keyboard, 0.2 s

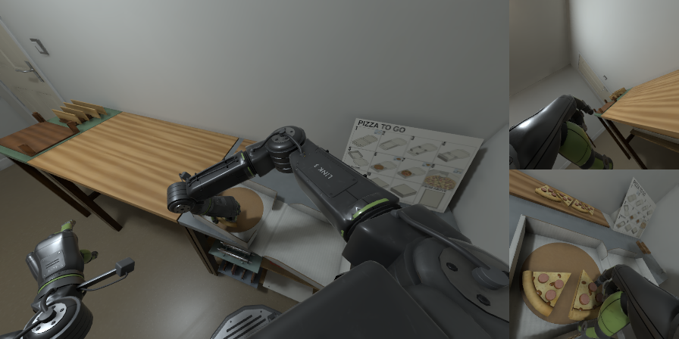R -96 563 324, 1 100 0, 91 -1 42, 43, tips 16 7 124, 15 87 125, 6 44 67, -10 41 60, -22 40 55. L -439 445 191, -46 71 53, 46 71 -54, 57, tips 15 2 125, 15 -96 126, 6 -44 74, -10 -40 66, -21 -39 60. Base. Head -26 45. Camera 1447, 0 71 71, 100 0 0

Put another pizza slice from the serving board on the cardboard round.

R> d1 f22 x15 L> d1 x1
